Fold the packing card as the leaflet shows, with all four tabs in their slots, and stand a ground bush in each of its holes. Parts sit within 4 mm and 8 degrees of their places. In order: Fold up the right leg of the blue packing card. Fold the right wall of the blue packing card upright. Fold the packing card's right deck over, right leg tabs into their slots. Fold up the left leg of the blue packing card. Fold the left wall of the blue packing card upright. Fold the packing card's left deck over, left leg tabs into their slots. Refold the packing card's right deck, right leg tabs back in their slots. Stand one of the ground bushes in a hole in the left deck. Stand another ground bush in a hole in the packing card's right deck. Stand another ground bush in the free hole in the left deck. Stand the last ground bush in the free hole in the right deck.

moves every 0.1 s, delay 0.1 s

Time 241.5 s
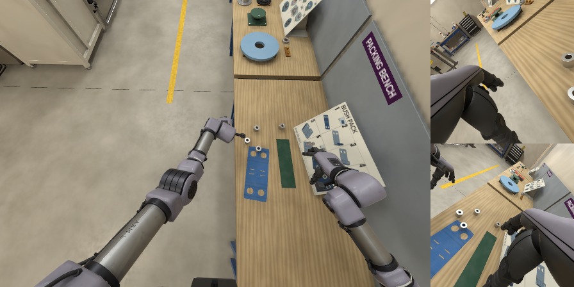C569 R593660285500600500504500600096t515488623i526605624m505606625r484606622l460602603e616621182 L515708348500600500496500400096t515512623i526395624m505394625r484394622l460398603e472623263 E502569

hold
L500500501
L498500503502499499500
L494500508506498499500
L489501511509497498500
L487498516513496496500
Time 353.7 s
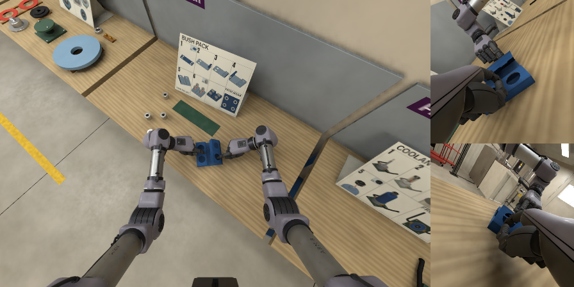C569 R514706315466594496407466489000t533578594i527612620m505540564r489537558l473536554e548641248 L464703318519598502402519489000t532422595i526390621m505460564r489463558l473464554e440645239 E500569

Ri500497502
R501501499i500496502
hold
Ri499495502
hold
Ri499494502
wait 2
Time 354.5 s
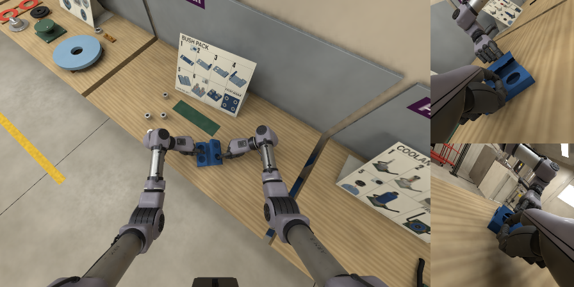C569 R514706315466594496407466489000t533578594i527612621m505540564r489537558l473536554e548641248 L464703318519598502402519489000t532422595i526390621m505460564r489463558l473464554e440645239 E500569

R502501499
R503501499i499495501
R503501499i499494501
R503501499
Ri499494502
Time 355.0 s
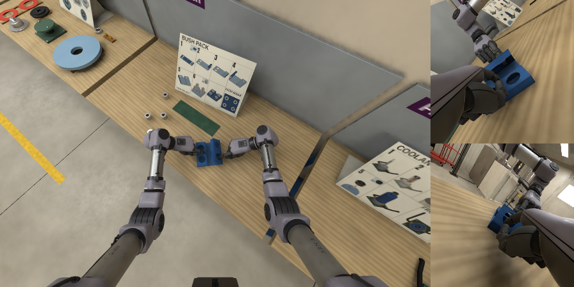C569 R514706315466594496407466489000t533578594i527611621m505540564r489537558l473536554e548641248 L464703318519598502402519489000t532422595i526390621m505460564r489463558l473464554e440645239 E500569

R503501499i500495502
hold
R502501499
R502501499i499493503
hold
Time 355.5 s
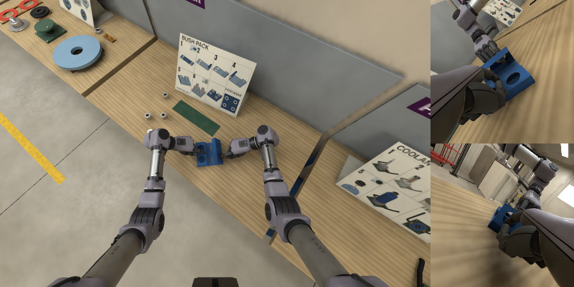C569 R515706315466594496407466489000t533578594i526610621m505540564r489537558l473536554e549641249 L464703318519598502402519489000t532422595i526390621m505460564r489463558l473464554e440645239 E500569

Ri499494503
hold
hold
R499500499500500502500i500496501
R497499499500500504500
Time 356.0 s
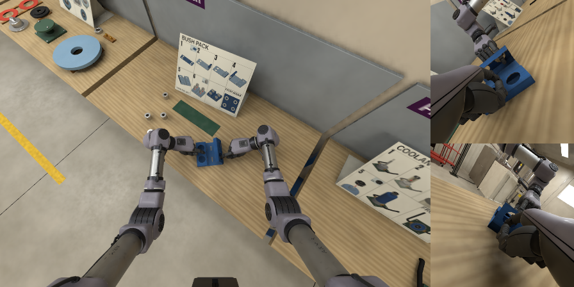C569 R515706315466594496407465489000t533578594i526609622m505540564r489537558l473536554e549641249 L464703318519598502402519489000t532422595i526390621m505460564r489463558l473464554e440645239 E500569

R498497499500500503500
R500494498500500502500 Li498521505
R504492498i500503499
R509491500i500504499
R514493501i500504498
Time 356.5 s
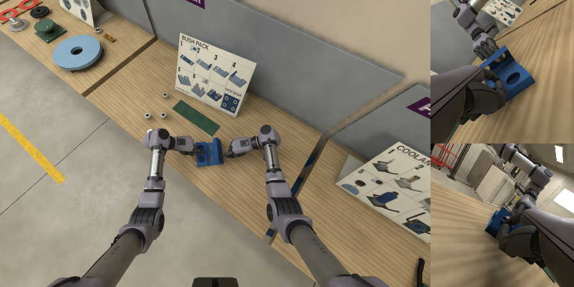C569 R516702315462592496408462489000t533578594i526607623m505540564r489537558l473536554e550642248 L464703318519598502402519489000t532422595i526390621m505460564r489463558l473464554e440645239 E500569

R517497502500500499500
R516501505500500498500
R511504510500500497500i500501500
R505508514
R500509515500500498500
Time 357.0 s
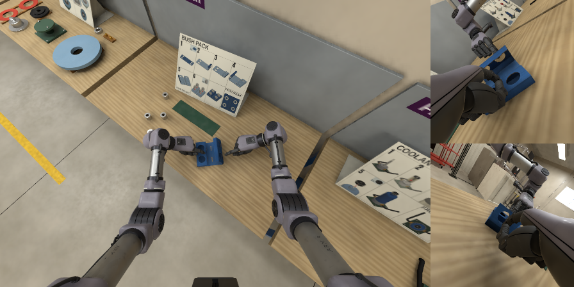C569 R523702319465593496407464489000t533578594i526610621m505540564r489537558l473536554e554640251 L464703318519598502402519489000t532422595i526390621m505460564r489463558l473464554e440645239 E500569

R497508511500500496500
R494506506501500495500
R492504501
R491502499
R493501499
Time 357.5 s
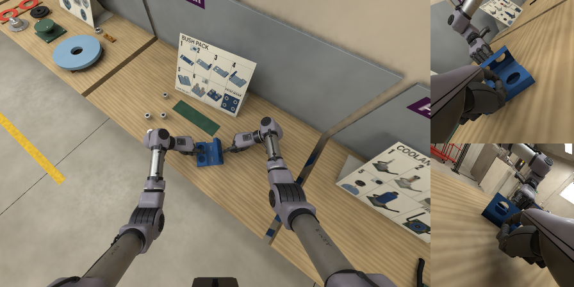C569 R520705323469595497406469489000t533578594i526610621m505540564r489537558l473536554e551635258 L464703318519598502402519489000t532422595i526390621m505460564r489463558l473464554e440645239 E500569

R494501498
R495501499
R495501498i500504499
Ri501505498
hold
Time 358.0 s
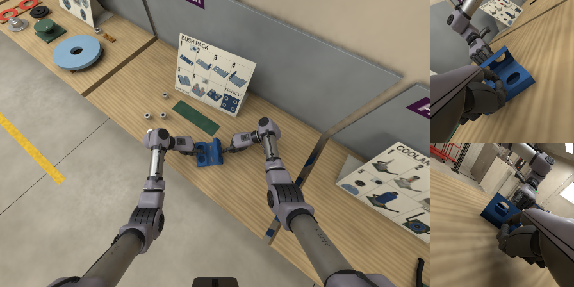C569 R519706323469595497406469489000t533578594i526605623m505540564r489537558l473536554e550635258 L464703318519598502402519489000t532422595i526390621m505460564r489463558l473464554e440645239 E500569

hold
Ri501508497
R501500499
R505500500i501509497
R506499500i501509497
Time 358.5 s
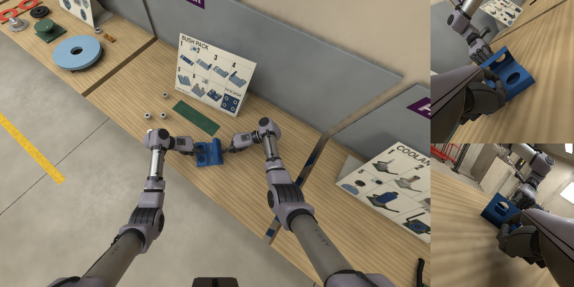C569 R519706323469595497406469489000t533578594i526608622m505540564r489537558l473536554e550636258 L464703318519598502402519489000t532422595i526390621m505460564r489463558l473464554e440645239 E500569

R506499500i501507497
Ri500504498
Ri500498501
Ri499495502
hold
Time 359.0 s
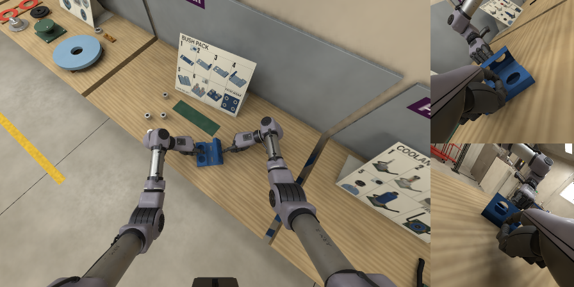C569 R521705324469595497406469489000t533578594i527614620m505540564r489537558l473536554e552635258 L464703318519598502402519489000t532422595i526390621m505460564r489463558l473464554e440645239 E500569

hold
R498501498 Li498520505
R496501498
R495502498
R496501499
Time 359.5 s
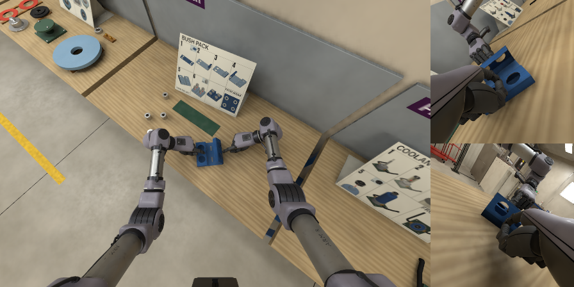C569 R520705323469595497406469489000t533578594i527611621m505540564r489537558l473536554e551635258 L464703318519598502402519489000t532422595i526390621m505460564r489463558l473464554e440645239 E500569

R496501499
R496500499i500501500
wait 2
Ri500504498
Ri501505498
Ri501506498
hold
Ri501506498
Ri501507497
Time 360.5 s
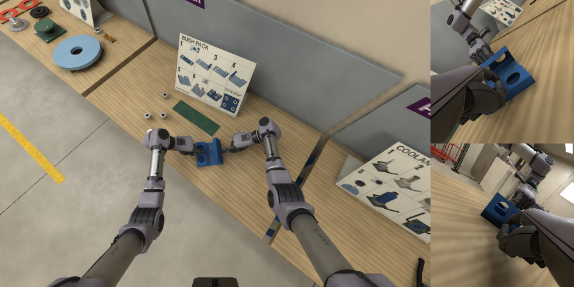C569 R519706323469595497405469489000t533578594i526608622m505540564r489537558l473536554e550635258 L464703318519598502402519489000t532422595i526390621m505460564r489463558l473464554e440645239 E500569

hold
Ri501508497
Ri501508497
hold
Ri501508496
R496501498i501509496
hold
R496500498
Ri501509496
hold
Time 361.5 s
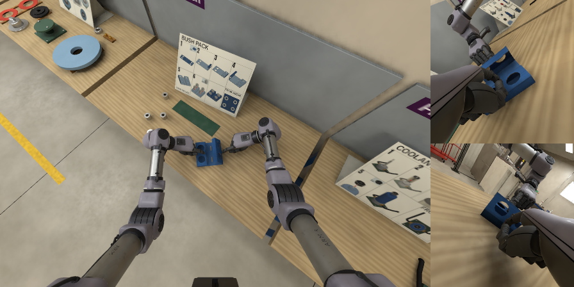C569 R519706323470595497405469489000t533578594i526609622m505540564r489537558l473536554e550636258 L464703318519598502402519489000t532422595i526390621m505460564r489463558l473464554e440645239 E500569

Ri501510496
hold
hold
Ri501510496 Li498520504
hold
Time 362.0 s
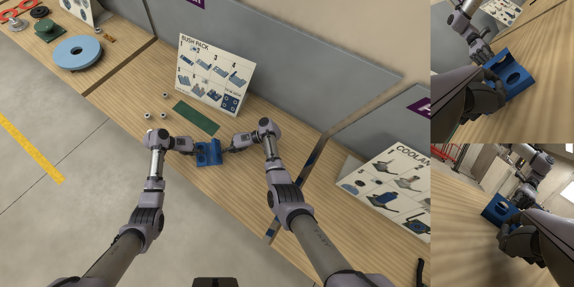C569 R519706323470595497405470489000t533578594i526609622m505540564r489537558l473536554e550636258 L464703318519598502402519489000t532422595i526390621m505460564r489463558l473464554e440645239 E500569

hold
hold
R501500499499500501500i501510495
R505498499499500503500 Li498520505
R505494499499500506500
R501490498499500508500i500499500
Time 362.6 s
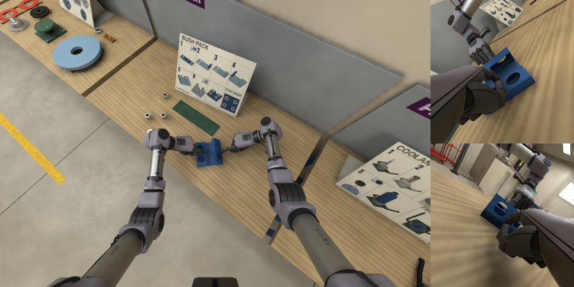C569 R520705323467594496406467489000t533578594i527618618m505540564r489537558l473536554e551635259 L464703318519598502402519489000t532422595i526390621m505460564r489463558l473464554e440645239 E500569

R495487498499500509500i499493503
R489487498499500509500i499492504
R481491497499500506500
R478495497
R482500497
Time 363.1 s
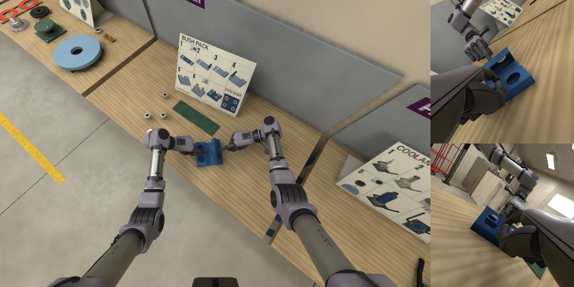C569 R514699323455589495411455490000t533578594i527611621m505540564r489537558l473536554e553636258 L464703318519598502402519489000t532422595i526390621m505460564r489463558l473464554e440645239 E500569

R490504498i500499500
R493507498
R494507498
R494508498
R495509498 Li498521506
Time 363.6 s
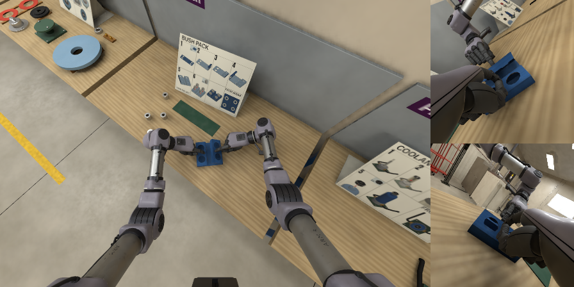C569 R509701322455589494412454490000t533578594i526610621m505540564r489537558l473536554e549635258 L464703318518598502402519489000t532422595i526390621m505460564r489463558l473464554e440645239 E500569

R496509499
R497510499
R498509499 Li498520505
R499509498 Li498519505
R500506499
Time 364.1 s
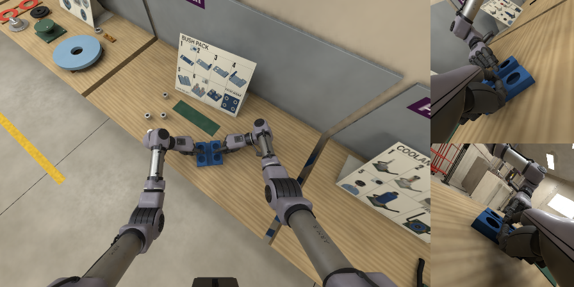C569 R507706322455589494412454490000t533578594i526610621m505540564r489537558l473536554e548632262 L464702318518598502402519489000t532422595i526390622m505460564r489463558l473464554e440645239 E500569

Ri500500501
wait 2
Ri500499500 Li498518504
Ri500501500
Ri500500499
Ri500499500 Li498519504
L498510497
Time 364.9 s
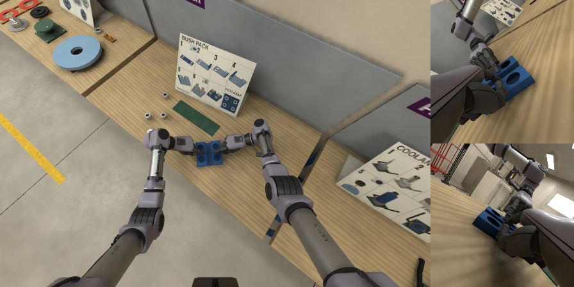C569 R507707322455589494412454490000t533578594i527613621m505540564r489537558l473536554e548631264 L464703318518598502402519489000t532422595i526390621m505460564r489463558l473464554e440645239 E500569

R498499497i500496501 L500506498
R497498496i500496502 L501502500i498519505
R498498496 L500499500i498519505
R499496499 L498497500i499516504
R500491500i500499500 L498493499
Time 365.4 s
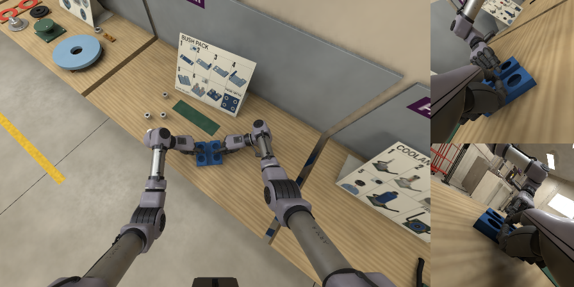C569 R506706321455589494411455490000t533578594i526610622m505540564r489537558l473536554e547633261 L464701318517599502402517488000t532422595i526396623m505460564r489463558l473464554e441645239 E500569

R501485499i500501499 L497487498i499511502
R505475498500500499500 L493475496500501501500i500500501
R511466496500501497500 L485466493500503500500i501489498
R521469491501502495500 L471469487500504499500i501486497
R531477486500503493500 L461478483499505498500i501488497
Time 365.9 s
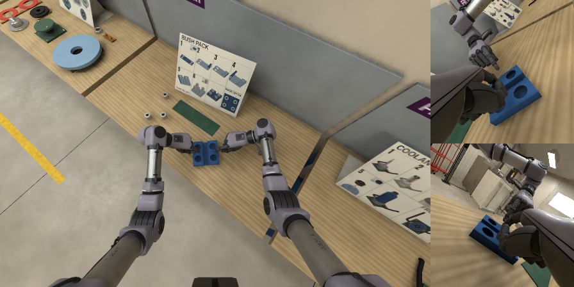C569 R509695320457590495410457491000t533578594i526610621m505540564r489537558l473536554e548640251 L461691316514599502402515490000t532422595i525405626m505460564r489463558l473464554e439646237 E500569

R536480484500503491500 L457483480499506498500i501491497
R538480485500503491500 L459484481500506498500i501494498
R537481485500503491500 L474490488500504499500
R538481485500503491500
R539481487500503491500
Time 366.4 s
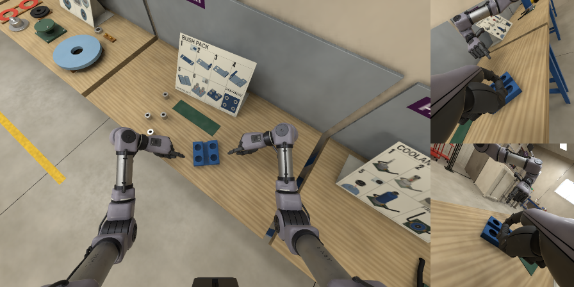C569 R528683312472596499404472495000t533578594i526610621m505540564r489537558l473536554e558646238 L442681307517599501401517499000t532422595i526390622m505460564r489463558l473464554e418645231 E500569

R536482488500502492500 L501500500
R522489492500501495500
hold
hold
R499501500499500500500
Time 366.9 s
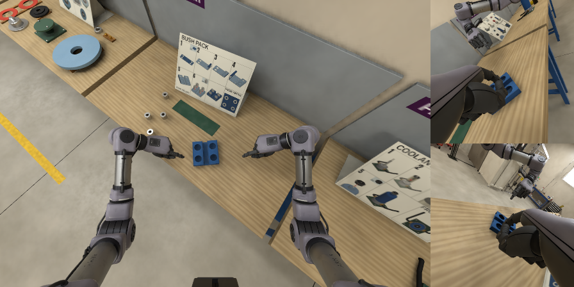C569 R542676308483598500402483499000t533578594i526610621m505540564r489537558l473536554e569646233 L442681307517599500401517499000t532422595i526390622m505460564r489463558l473464554e418645231 E500569

hold
R500500500
Lt500507508i500501500
Lt498528524i500502501m500499503r500499502l500500501
Lt491556531i500504502m500499505r500499504l500499502
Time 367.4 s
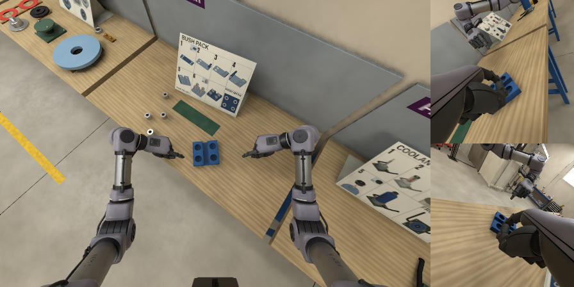C569 R542676308483598500402483499000t533578594i526610621m505540564r489537558l473536554e569646233 L442681307517599500401517499000t532425598i526391622m505460564r489463558l473464554e418645231 E500569

Lt486578522i499504503m500498508r500499505l500499504
Lt486557509r500499505
Lt490540497m500498505r500498504l500499503
Lt495518496l500499502
Lm500499502
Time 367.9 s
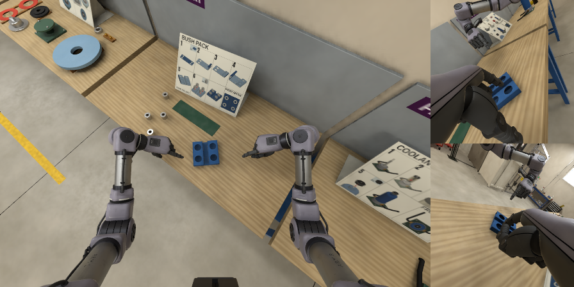C569 R542676308483598500402483499000t533578594i526610621m505540564r489537558l473536554e569646233 L442681307517599500401517499064t517505625i526395624m505457573r489461565l473463559e418645231 E500569

Lt499505499
B501501496
B503502486
B505503471
B508504457
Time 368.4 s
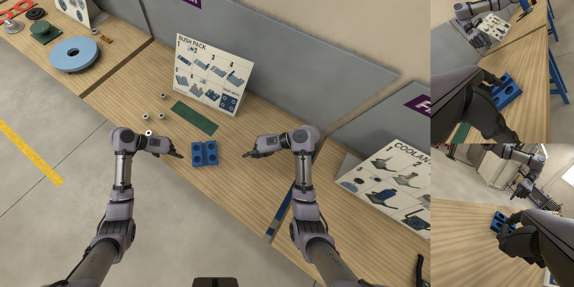C569 R543676307482598500402482500000t533578594i526610621m505540564r489537558l473536554e569646233 L443681308517599500401517500072t515512623i526395625m505457574r489460566l473462560e418645231 E500569

B510505445
L500500501 B512506436
B513506429
B514506425
B514506426
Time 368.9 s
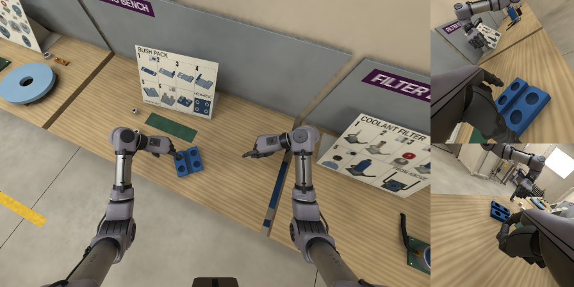C569 R550679303482598500402482502000t533578594i526610621m505540564r489537558l473536554e573648229 L449683306517599500401517503072t515512623i526395625m505457574r489460566l473462560e423647228 E500569

B514506430
B512506435
B510505444
B508504455
B506503468
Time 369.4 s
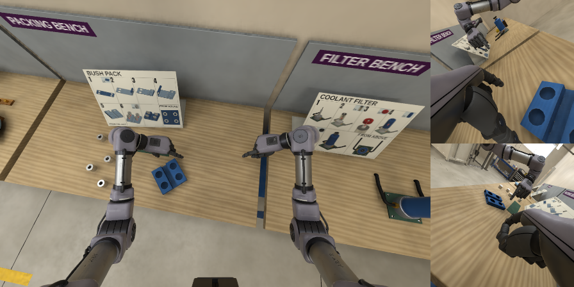C569 R549677306482598500402482501000t533578594i526610621m505540564r489537558l473536554e574647232 L449682309517599500401517502072t515512623i526395625m505457574r489460566l473462560e423646232 E500569

B504502482
hold
hold
hold
hold
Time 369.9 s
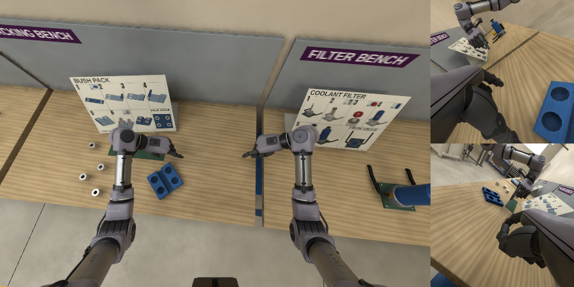C569 R548679305483598500402483500000t533578594i526610621m505540564r489537558l473536554e574649230 L448684305517599500401517500072t515512623i526395625m505457574r489460566l473462560e424648230 E500569

hold
L481501491500500501500t500496501i500506501
L461503482500500502500t500493501i499509501
L451504478500500503500t500490501i499511501
L453503480500500502500t500488501i499510500
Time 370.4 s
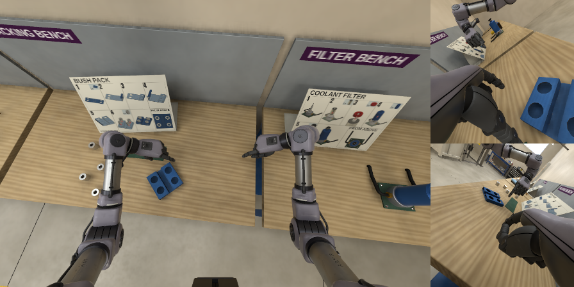C569 R548679305482598500402482500000t533578594i526610621m505540564r489537558l473536554e574649230 L437684300515599500401515500064t515509624i525402626m505457574r489460566l473462560e416646226 E500569

L456503481500500502500t500490501i499510500
L455503481500500503500i499511500
L454503480500500503500t500497498i500504500
L455503480500500502500t500495499i500504500
L455503480500500502500t500499500i500503500
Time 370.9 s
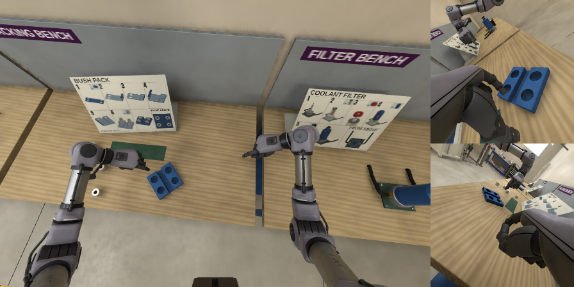C569 R548679305482598500402482500000t533578594i526610621m505540564r489537558l473536554e574649230 L413686290510599500401510500045t516496625i524416626m505457574r489460566l473462560e393635215 E500569

L455504479499500503500t500486500i499518498m500500498r500500498l500500498
L454504479499500503500t499499500i500501500m500499500r500500501l500501500
L454503479500500503500t499498500m500500501r500500501l500500501
L456502480t500501500i501492501m500500501l500500501
L455503479500500502500t500500499i500496500
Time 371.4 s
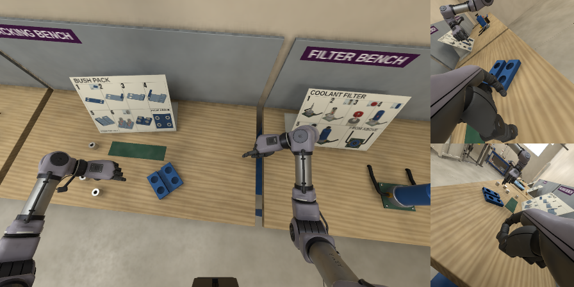C569 R548679305482598500402482500000t533578594i526610621m505540564r489537558l473536554e574649230 L388688279505600500400505500037t515490625i524420626m505456574r489460566l473463560e377620207 E500569

L455504480500500503500
L455505480500500503500t500501500
L459509482500500503500
L464512484
L481509490
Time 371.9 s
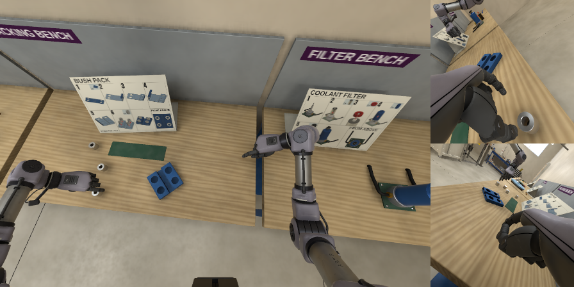C569 R548679305482598500402482500000t533578594i526610621m505540564r489537558l473536554e574649230 L364691268501600500400501500038t515490624i524417626m505456574r489460566l473462560e370610205 E500569

hold
hold
L500500500
L500502500500500501500t500499500i500502500
L499511499t500496500i499505500
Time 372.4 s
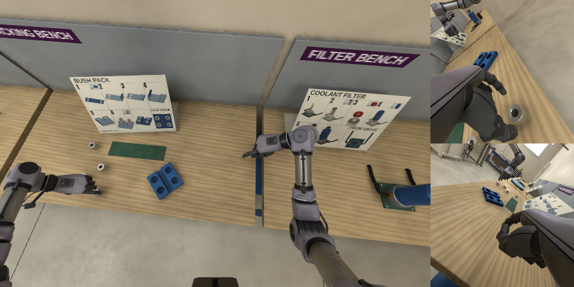C569 R548679305483598500402483500000t533578594i526610621m505540564r489537558l473536554e574649230 L361693266501600500400501500038t515490625i524417626m505457574r489460566l473462560e370611206 E500569

L499519498t500492500i499508500
L500520499t500490500i499510500
L500515500t500490500i499511500
L500507500t500491500i499511500
L500502500t500491500i499506500
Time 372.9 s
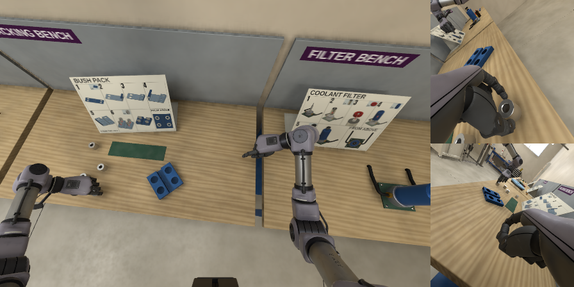C569 R548679305483598500402483500000t533578594i526610621m505540564r489537558l473536554e574649230 L361701266500600500400500500021t515479625i523430626m505456574r489460566l473462560e375618209 E500569

Lt500496500i500501500
Lt500494498i499509497m500500499r500500499l500500499
L500498500t501487496i498518494m500500497r500500497l500500497
L500494500t502480494i498524492
L500479500t503479494i498521493m500500497r500500497
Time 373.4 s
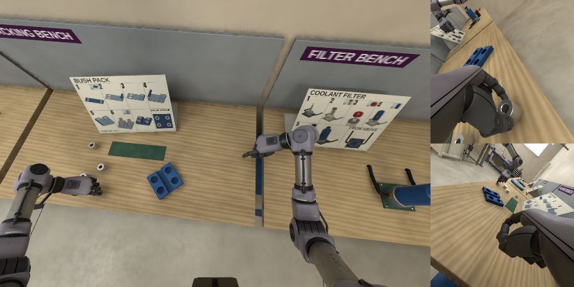C569 R548679305483598500402483500000t533578594i526610621m505540564r489537558l473536554e574649230 L361700266500600500400500500016t514477624i522434625m505456572r489460565l473462558e375618209 E500569

L504467501t504478494i498521493m500500497r500500497l500500498
L519470504t505478494m500500497l500500498
L536482508m500500497r500500497l500500498
L546492510i498521492m500500497r500500497l500500498
L546497510
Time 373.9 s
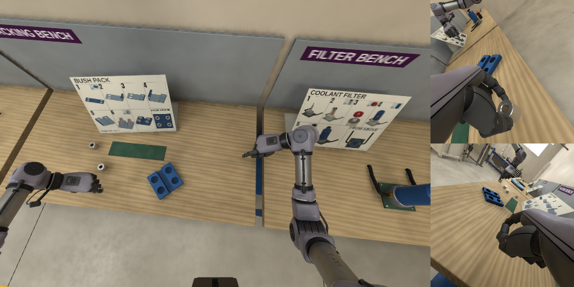C569 R548679305483598500402483500000t533578594i526610621m505540564r489537558l473536554e574649230 L371689268499600500400499500016t513476624i522435626m505456568r489460560l473462555e368606203 E500569

L546499510m500500497r500499497l500499498
L546500510
L547500511t505478494m500500497l500499498
L546500511m500499498r500499499
L546500511
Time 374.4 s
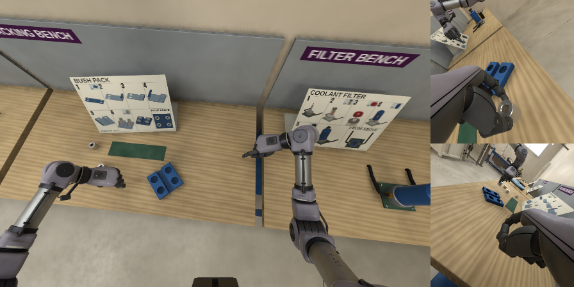C569 R548679305483598500402483500000t533578594i526610621m505540564r489537558l473536554e574649230 L396688274500600500400500500016t513476624i522435626m505456564r488459557l473461552e373615200 E500569

L545500510m500499499r500499499l500499499
L546499510
L546500510
L541505510
L534509509
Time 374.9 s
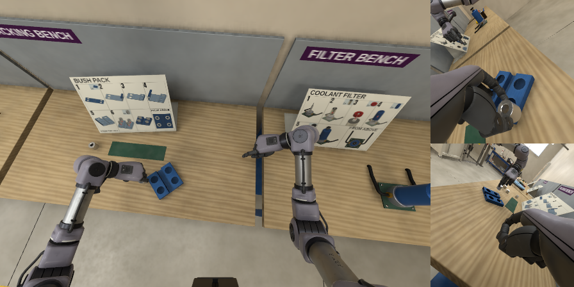C569 R548679305483598500402483500000t533578594i526610621m505540564r489537558l473536554e574649230 L421689279500600500400500500016t513476624i522435626m505455563r488458556l472460551e391635202 E500569

L519510505
L506509501t506478494r500499500l500499500
L499506499
hold
hold
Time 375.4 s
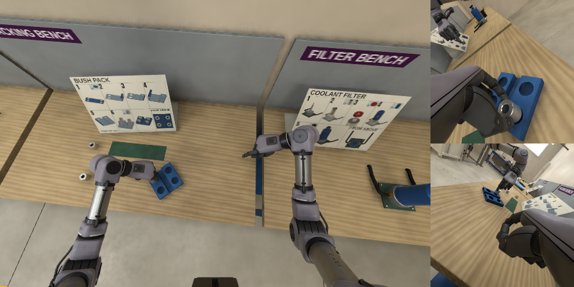C569 R548679305483598500402483500000t533578594i526610621m505540564r489537558l473536554e574649230 L427693281500600500400500500017t515476624i522435626m505455563r488457556l472460551e405644204 E500569

hold
hold
L501500502
L501500504
L501502503
L500504501
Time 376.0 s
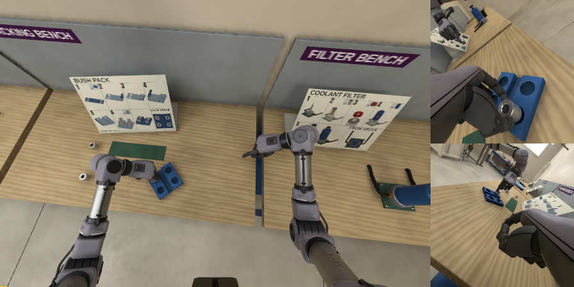C569 R548679305483598500402483500000t533578594i526610621m505540564r489537558l473536554e574649230 L428694282500600500400500500017t515476624i522435626m505455563r488457556l472460551e405644205 E500569

L500505500
L500505501
L500505501
L500505500
L500504499
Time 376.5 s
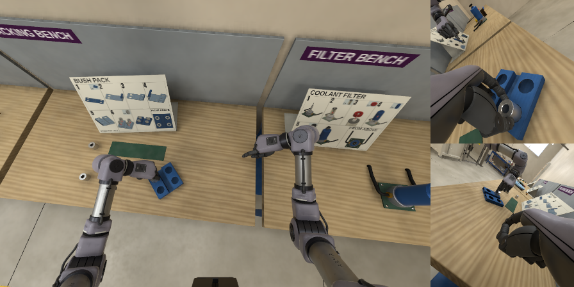C569 R548679305483598500402483500000t533578594i526610621m505540564r489537558l473536554e574649230 L428697282500600500400500500017t515476624i522435626m505455563r488457556l472460551e407645205 E500569

L500504500
L500505500
L500505500
L500505500
L500504500
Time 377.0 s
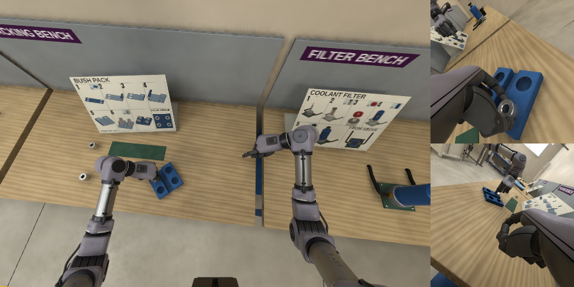C569 R548679305483598500402483500000t533578594i526610621m505540564r489537558l473536554e574649230 L428700282500600500400500500017t515476624i522435626m505455563r488457556l472460551e408646205 E500569

L500504500
L500499500
hold
hold
L500500500
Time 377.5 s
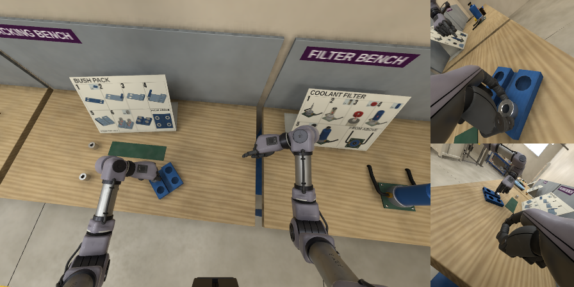C569 R548679305483598500402483500000t533578594i526610621m505540564r489537558l473536554e574649230 L428700282500600500400500500017t515476624i522435626m505455563r488457556l472460551e409646205 E500569

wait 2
Lt502485496i499515495
L500500500t501496499i500505499
L500501500t500501500i500499500
hold
Lt501500500i500499500
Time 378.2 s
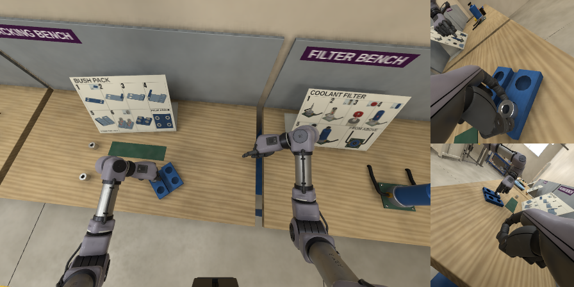C569 R548679305483598500402483500000t533578594i526610621m505540564r489537558l473536554e574649230 L428700282500600500400500500019t515478624i522434626m505455563r488457556l472460551e409646205 E500569

Lt500501500i500499500
Lt500503500i500496500
Lt500507500i501490500m500501504r500501503l500501503
Lt500511500i501486500m500502507r500503506l500501504
Lt500515500i501482499m500502508r500503507l500501504
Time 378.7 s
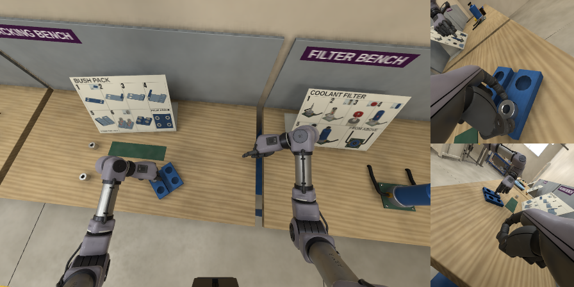C569 R548679305483598500402483500000t533578594i526610621m505540564r489537558l473536554e574649230 L428700282500600500400500500025t515482624i523428626m505456565r488457557l472460552e409646205 E500569

Lt500514500i501485499m500500506r500502506l500501504
Lt500504500i501489499m500499505r500500504l500501504
Lt500497500i500501500r500500503l500501504
L500499500i499506501m500500502l500501503
L500496500
